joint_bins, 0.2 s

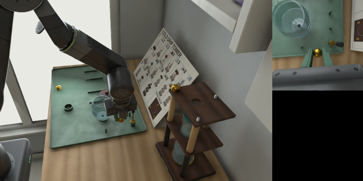R joints -16 40 93 24 43 84, 517 131 90, 4 30 -95, 100 7 6, 24. Torso joints 511. Base. Camera 416 -498 734, 19 76 -62, 97 -22 3

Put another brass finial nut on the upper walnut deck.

117 112 124 99 141 104 3 128 128 128 128
